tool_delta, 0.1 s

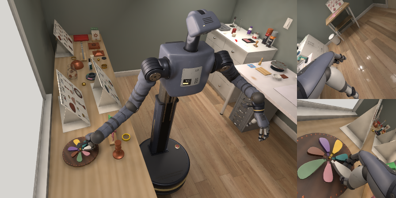R -291 1092 770, 0 100 0, -57 0 82, 29, tips 16 25 124, 24 69 125, 6 69 125, -10 42 57, -22 41 52. L 738 918 806, 0 100 0, -32 0 95, 96, tips 15 12 123, 21 -106 124, 4 -106 125, -13 -107 122, -28 -104 102. Base. Camera 1890, 5 65 76, 100 -7 0

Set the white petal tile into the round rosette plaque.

R500501500500500500485t500507498i500497499m500497499r500500500l501499501 L500500500 B500500500
